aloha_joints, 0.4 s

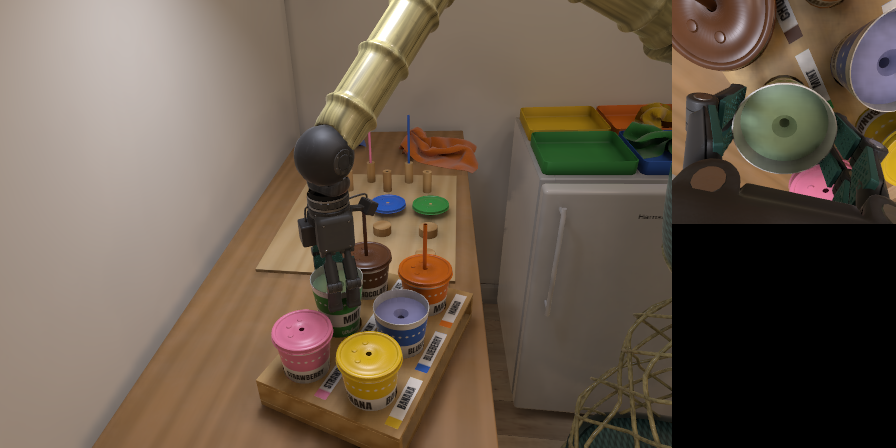R joints 125 -10 40 83 -36 -51 28, 742 207 940, 0 0 -100, -47 88 0, 85. Torso joints 634. Camera 555 854 1438, 23 -84 -49, -97 -22 -8
[2.176, -0.175, 0.698, 1.455, -0.621, -0.895, 0.494, 0.76, 0.634]

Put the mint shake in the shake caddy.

[2.156, -0.176, 0.696, 1.457, -0.642, -0.881, 0.508, 0.71, 0.634]
